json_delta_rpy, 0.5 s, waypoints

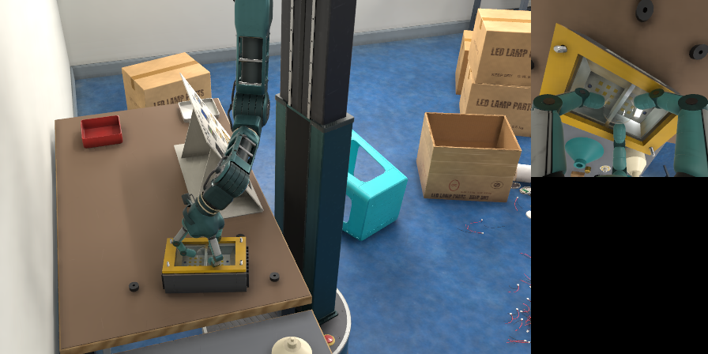R 358 196 70, 0 0 -100, -84 54 0, 46, tips 0 -32 137, 27 15 136, -27 16 136. Base. Camera 867 1204 1117, -46 -67 -58, -83 56 0

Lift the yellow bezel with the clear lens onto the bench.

{"arm": {"position": {"x": -0.4, "y": 0.2, "z": -0.9}, "rotation": {"roll": -0.4, "pitch": -0.2, "yaw": 0.5}, "grip": 0.20, "thumb": {"thumb_x": 0.0, "thumb_y": 8.8, "thumb_z": -2.8}, "index": {"index_x": -9.4, "index_y": -5.4, "index_z": -2.6}, "middle": {"middle_x": 10.2, "middle_y": -6.3, "middle_z": -3.1}}, "base": {"forward": 0.1, "left": 0.0, "turn_left": 0.1}}
